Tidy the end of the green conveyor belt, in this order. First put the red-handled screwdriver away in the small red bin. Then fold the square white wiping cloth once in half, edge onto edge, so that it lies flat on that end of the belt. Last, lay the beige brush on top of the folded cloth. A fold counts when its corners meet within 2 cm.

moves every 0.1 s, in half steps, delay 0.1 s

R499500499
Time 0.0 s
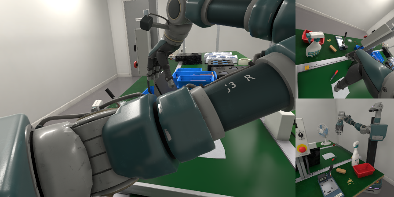C522 R505541386500600500449500586096t515488623i521606624m504606625r487607622l472604602e558508296

hold
R497500500
Re503494500
hold
Re503484497
Re501480496
R499500499e501474496
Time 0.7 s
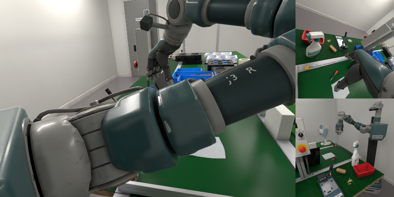C522 R504541386500600500449500586096t515488623i521606624m504606625r487607622l472604602e559507296

Re503474497
Re503470497
Re503468497
Re503466497
Re501462499
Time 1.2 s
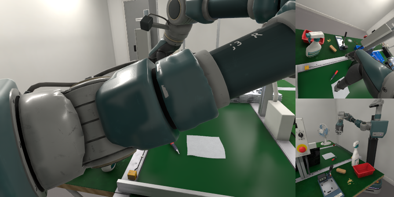C522 R504541386500600500449500586096t515488623i521606624m504606625r487607622l472604602e559499295

Re503462500
R497502500e501460501
R499500501e503460503
Re501458504
Re501458504
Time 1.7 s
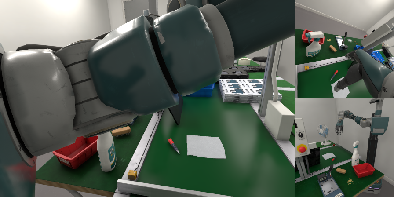C522 R505541386500600500448500586096t515488623i521606624m504606625r487607622l472604602e559488295

Re500458506
Re501462507
Re503462508
Re501458510
Re501458513
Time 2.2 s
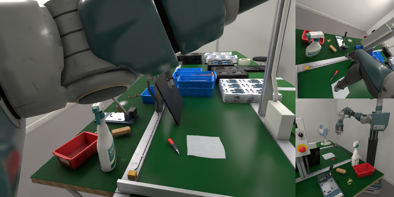C522 R505541386500600500448500586096t515488623i521606624m504606625r487607622l472604602e560477296

Re501466513
Re501472510
R499498499e500480508
Re500484506
hold
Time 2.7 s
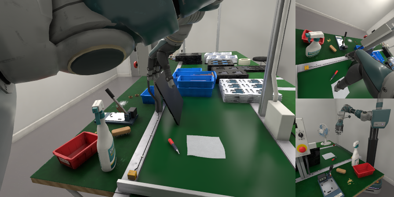C522 R505541386500600500448500586096t515488623i521606624m504606625r487607622l472604602e560468299

Re501494504
R497498500
hold
hold
hold
hold
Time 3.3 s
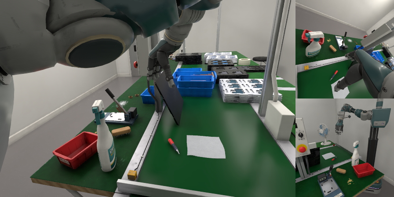C522 R505541386500600500448500586096t515488623i521606624m504606625r487607622l472604602e560466299

R497502500500502500500
R499508501496506501500
R500516503491512506500e504514513
R503526506487518507500e507526521
R504538507483522508500e510530527
R503548508479528510500e508534537
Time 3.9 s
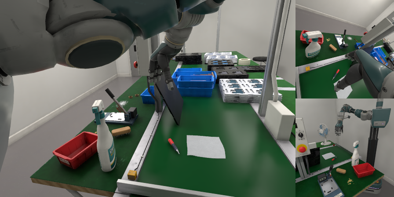C522 R505544386497600495455503589096t515488623i521606624m504606625r487607622l472604602e560469302

R501558510475534511500e508538542
R501566513472540511500e507542547
R501576513469544508500e504546555
R501584513467548504500e500550562
R500588514467552501500e496550566
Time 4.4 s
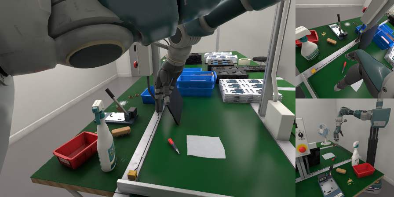C522 R506560389482595475483522596096t515488623i521606624m504606625r487607622l472604602e562478313

R499592513469554497500e490550569
R499594513472556491500e486550571
R501594516475558486500e480546573
R504588518479558482500e473540578
R507584518485556476500e469538576
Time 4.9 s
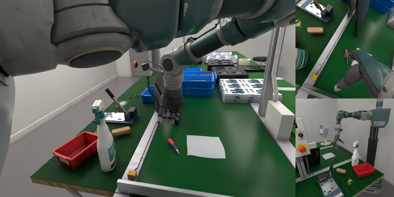C522 R505583392470587462530547583096t515488623i521606624m504606625r487607622l472604602e559491331

R510576521492554472500
R514568525497552469500
R517558528503548469500e457530565
R518546533510542467500
R520534534516538468500e457518556
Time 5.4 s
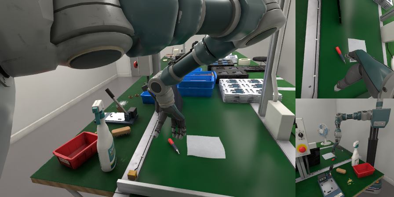C522 R509603399474592469573539555096t515488623i521606624m504606625r487607622l472604602e550500349

R518524535518534470500e456510552
R517510540521528473500e457500548
R517506534521524476500
R514500531520518480500
R510500524516514484500
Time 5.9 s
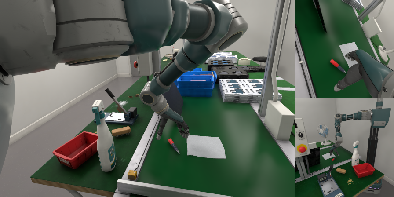C522 R514609410492599490593511536096t515488623i521606624m504606625r487607622l472604602e539503361

R506498517513510490500e479502518
R503498508509506494500
R501496501
R500498497501500499500
hold
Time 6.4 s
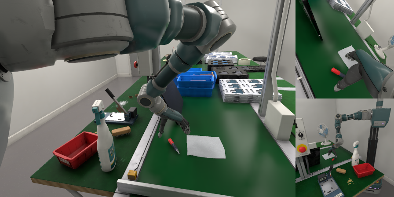C522 R516609415500600500596500528096t515488623i521606624m504606625r487607622l472604602e535503364

hold
hold
hold
R499498496
R497496494
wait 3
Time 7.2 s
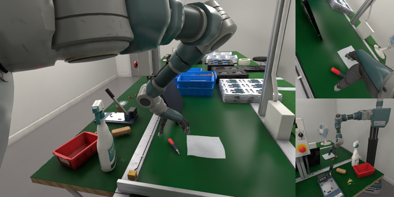C522 R516608414500600500596500529096t515488623i521606624m504606625r487607622l472604602e535503364

R496520496500498500500t500504501i500495501m500495500r500495500l500497502
R490542493500496500500t500510501i500490501m500489500r500489500l500492504e482526513
R490548493t500511501i500488501m500488500r500488500l500491504
R496538496t500513500i500488500m500488500r500488500l501492504
R500522497t500512500i500489500m500488500r500488500l501494503
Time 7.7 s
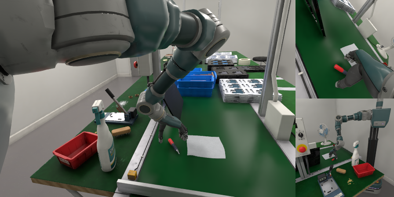C522 R515616414500600500595500531082t515498624i521594626m504595625r488595622l472596606e532507366

Rt500512500i500489500m500488500r500488500l500491503
Rt500513500i500488500m500488500r500488500l500489502
Rt500512500i500488500m500488500r500488500l500488500
Rt500506500i500494500m500493500r500495500
Rt500509499i500495499m500497499r500495500l500494498
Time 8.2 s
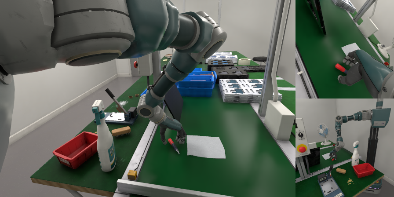C522 R515618414500600500595500530045t515517624i521576626m504577625r488577622l473579611e531508367

Rt500499500i500497500m500498500l499506499
R500500497t500503500m500497500r500497500l500501500
Rt501508499i500495500m500497500l500497500
R499504496t500500501i500499500m500499500l500499500e500514497
R499506496t499500500l500496500e500516497
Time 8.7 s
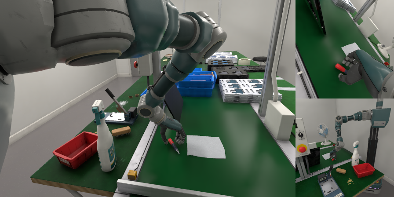C522 R515618414500600500595500530033t516524624i521571625m504573625r488573622l473577609e531508367

R501508496500500497500t499497500i500502500
R500508500
R500508497
R500508497
R500498497
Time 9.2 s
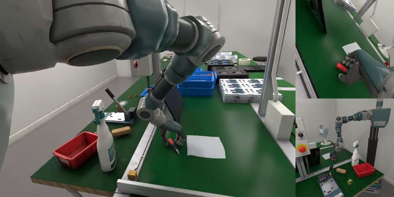C522 R515621414501600500595499530036t515522624i521572625m504573625r488573622l473575609e530511367

hold
Rt500500501
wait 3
Rt500501500i500499500m500499500r500499500l500499500
Rt500506500i500495500m500495500r500495500l500495500
Rr500495500
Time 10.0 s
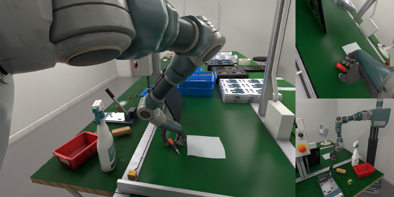C522 R515621414501600500595499531036t515522625i521572625m504573625r488573622l473575609e531511367

Rt500506500i500495500m500495500r500495500l500495500
R500500497t500506499i500495500m500495500r500495500l500495500
Rt500506499i500495500m500495500r500495500l500495500
Ri500495500m500495500r500495500l500495500
Rt500504500i500495500m500495500r500495500l500495500
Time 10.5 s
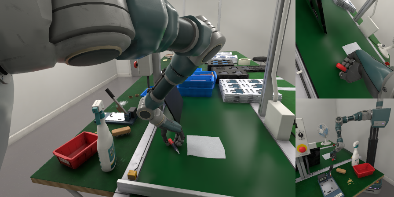C522 R515621413501600500595499531021t515529624i521564625m504565625r488565622l472567609e531511367

Ri500495500m500495500r500495500l500495500
Rt500503500i500495500m500495500r500495500l500495500
Rt500501500i500499500m500500499r500495500l500495500
Rt501507498i500497498m500499499
Rt501512497i500495498m500499499
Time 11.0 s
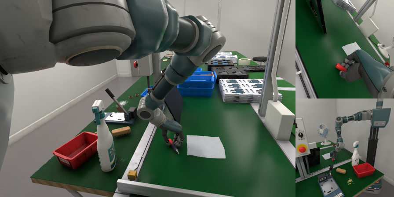C522 R515621413501600500595499530014t515531625i521560626m504560626r488558622l472559609e531511367

Rt501514496i500493498m500497499r500498499
Rm500496499r500497499l500499500
Ri499491497
Rl500499500
hold
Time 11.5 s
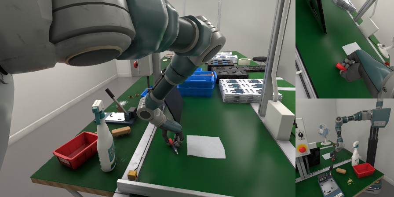C522 R515621413501600500595499531012t515533624i521560626m504560625r487557622l472557609e531511367

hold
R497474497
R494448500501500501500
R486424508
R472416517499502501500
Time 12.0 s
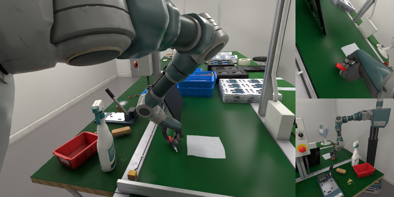C522 R514616414500600500595499531012t515533624i521560625m504559625r487556622l472556609e533509365

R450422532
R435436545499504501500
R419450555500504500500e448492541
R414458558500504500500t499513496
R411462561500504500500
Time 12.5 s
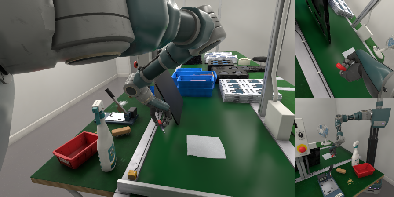C522 R502598423499600500596501528012t515533624i521560625m504559625r487556622l472556609e529505369

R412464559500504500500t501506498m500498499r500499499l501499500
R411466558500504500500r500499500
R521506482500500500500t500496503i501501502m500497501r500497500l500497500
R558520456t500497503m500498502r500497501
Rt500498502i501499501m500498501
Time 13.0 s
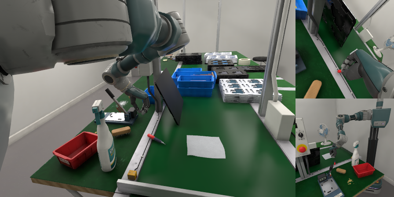C522 R483592435500600499597500526000t515542622i520554624m504555624r487553621l473555609e515506377

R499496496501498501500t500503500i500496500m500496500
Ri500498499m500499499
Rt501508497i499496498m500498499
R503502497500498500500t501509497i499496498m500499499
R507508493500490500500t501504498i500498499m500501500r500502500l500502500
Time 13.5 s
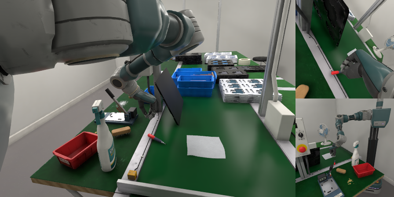C522 R490594431500600499596501527000t515542624i521553625m504552625r487551622l472553609e520506374

R507514490501482499500t501496500i500503500m500504500r500506500l500505500e511496494
R510522487501474499500t500491501i500506501m500507501r500508500l500507500e514498492
R510528487501466501500t500493501i500504501m500505501r500506500e521500487
R513532484501464501500t500490501i500507501m500508501r500508500l500507500
R513532484501464499500t500496500i500503500m500504500r500504500l500504500
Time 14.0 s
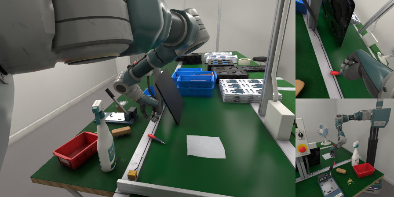C522 R492598429500600500590500543006t515537624i521558625m504558625r487558622l472559609e524505372

R511530486501464499500t500492500i500508500m500508500r500508500l500508500
R511534486500464500500t500498500i500502500m500502500r500502500l500503500
R511542486501466501500t500493500i500507500m500506500r500506500l500507500
R510550487501472501500m500504500r500504500
R504548493500482500500m500504500r500504500
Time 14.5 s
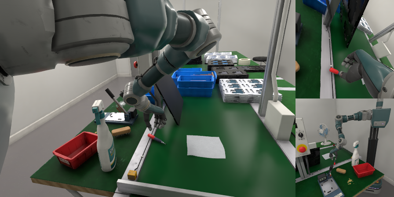C522 R496608426500600500572500569021t515529624i521564626m504565625r487565622l472567609e529507369

R501538496i500502500
R499520499
R500506497
hold
hold
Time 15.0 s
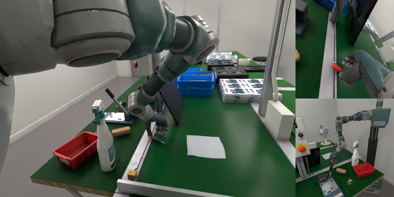C522 R496616425500600500566500575029t515525624i521569626m504569625r487569622l472571609e528510369

hold
R500504497
R501508496
R503510494
R501508496
R500508497
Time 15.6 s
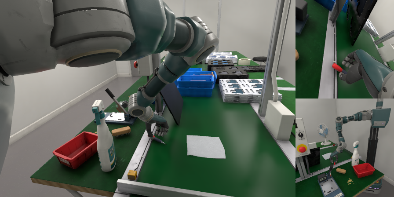C522 R497618425500600500566500575029t515525624i521569626m504569625r487569622l472571609e527511369

R500508497
R500508497
R500508497
R499508499
R499508499e487502507
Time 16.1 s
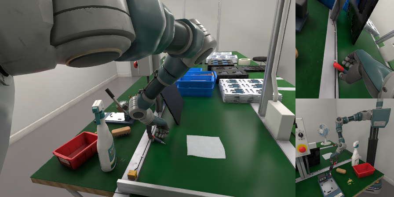C522 R497620425500600500566500575029t515525624i521569626m504569625r487569622l472571609e526512370

R500498497e500500500
hold
R500498497i500501500
hold
hold
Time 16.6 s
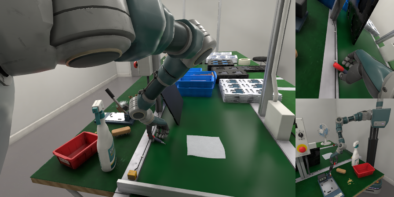C522 R497621425500600500566500575029t515525624i521569625m504569625r487569622l472571609e526512370

hold
Rt500502500i500497500m500497500r500497500l500497500
Rt500504500i500495500m500495500r500495500l500495500
Ri500495500m500495500r500495500l500495500
Rt500504500i500495500m500495500r500494500l500494500
Rt500503500i500495500m500495500r500494500l501494500
Rt500503500i500494500m500495500r500494500l501494500
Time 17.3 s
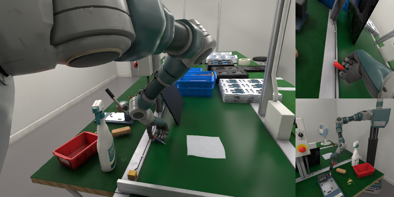C522 R497621425500600500566500575019t515529624i521564626m504563625r487563622l472564609e526512370

Rt500503500i500494500m500495500r500494500l500494500
Rt500504500i500494500m500495500r500494500l500495500
Rt500499500i500499499m500494499r500494500l500495500
Rt500503499i500497499m500499499l500496500
Rt501509497i500495498m500500499
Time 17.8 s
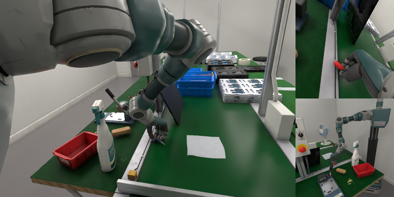C522 R497621425500600500566500575013t515530625i521558626m504556625r487554622l472556609e526512370

Rt501516495i500492497m500500499
Rm500497499r500498499
Ri499492497r501497499
hold
hold
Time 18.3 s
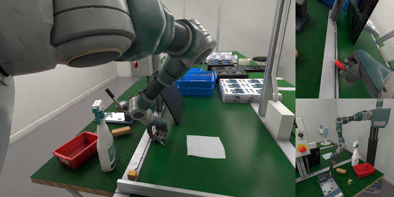C522 R497621425500600500566500575010t515533624i521558625m504556625r487552622l472554609e526512370

R499474499
R497446497503500500500
R494426503503502500500
R489420506500506500500
R476418518500510500500
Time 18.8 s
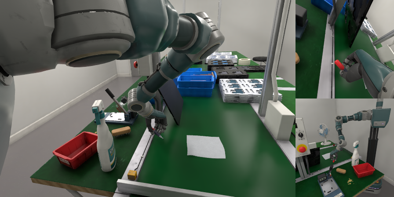C522 R496610425500600501567499574010t516533624i521558625m504556625r488552622l472554609e530509368

R463420528500516500500
R445430544500522500500e455488534
R433438555500528500500e429492548
R423446565500534500500e409494553
R418452565500536500500
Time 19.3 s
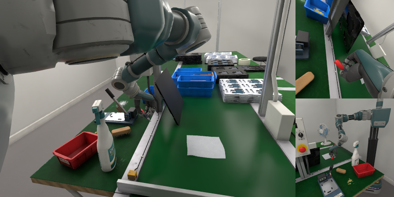C522 R484592436500600501580499560010t516533624i521558625m504556625r488552622l472554609e524504373

R408458555500538500500
R401464537499538501500
R392476508499538501500
R390486483499536501500t499512497
R393498457500532503500e408514510
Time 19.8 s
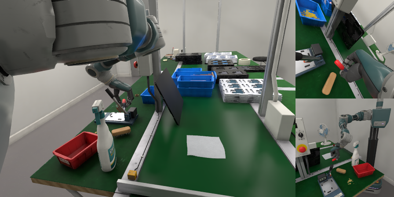C522 R459583446499600500595501530010t516533624i521558625m504556625r488552622l472554609e495506383

R401506440500528503500e426514503
R411514428500522503500e439518501
R415518421500520503500
R418522418500518503500
R421522415500516503500
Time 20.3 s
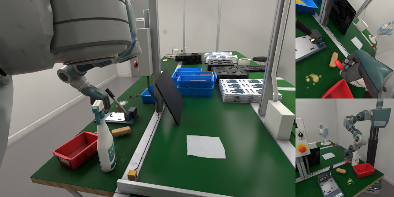C522 R435586430497600501600503508010t515533624i521558625m504556625r488552622l472554609e478510384

R424522415499516504500
R430520421499516504500e455520491
R442516436500512503500i500492498m501497498
R458510455499508501500
R477504474499504501500
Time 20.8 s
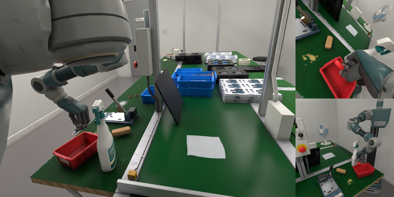C522 R417592411494600501600506496010t515532624i521558626m504556625r488552622l472554609e467516382

R494502489
hold
hold
R499524499
R496552499
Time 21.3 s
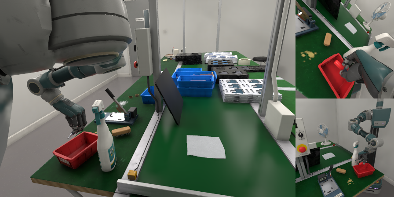C522 R416592409493600501600507494010t515532624i521558626m505556624r488552622l472554609e466517381

R494578497500498497500
R494584497
R497580497
R500566497500498500500
R500550497e473524482
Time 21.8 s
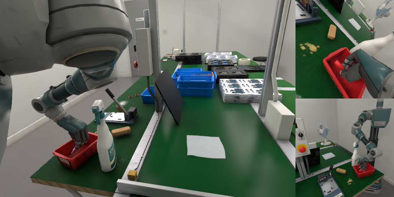C522 R415612409495600500600505495010t515532624i521558626m505556624r488552622l472554609e459527377

R500538497e477516486
R500520497
Rt500510497i500495498m500498499r500498499
R500498497t500503499i500498499m500499499r500499500
Rt500499500i500501500m500501500r500501500l500501500
